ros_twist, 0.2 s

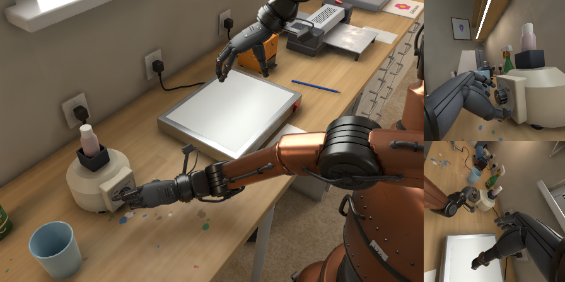R 425 -268 256, 0 0 -100, 100 0 0, 81, tips 13 -10 103, 18 89 104, 3 89 105, -11 90 102. L 704 -139 49, 78 -37 -51, -61 -61 -50, 38, tips 12 -5 104, 12 -74 106, 6 -37 61, -8 -34 54. Camera 586 385 682, -10 -72 -68, -99 14 0

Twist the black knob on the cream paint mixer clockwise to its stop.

right_twist: {linear: {x: 0.000, y: 0.000, z: 0.000}, angular: {x: 0.00, y: 0.00, z: 0.00}}
right_gripper: {position: 0.081}
right_thumb: {thumb_x: 0.000, thumb_y: 0.000, thumb_z: 0.000}
right_index: {index_x: 0.000, index_y: 0.000, index_z: 0.000}
right_middle: {middle_x: 0.000, middle_y: 0.000, middle_z: 0.000}
right_ring: {ring_x: 0.000, ring_y: 0.000, ring_z: 0.000}
left_twist: {linear: {x: -0.033, y: 0.040, z: 0.002}, angular: {x: 0.00, y: 0.00, z: 0.00}}
left_gripper: {position: 0.038}
left_thumb: {thumb_x: 0.000, thumb_y: 0.000, thumb_z: 0.000}
left_index: {index_x: 0.000, index_y: 0.000, index_z: 0.000}
left_middle: {middle_x: 0.000, middle_y: 0.000, middle_z: 0.000}
left_ring: {ring_x: 0.000, ring_y: 0.000, ring_z: 0.000}
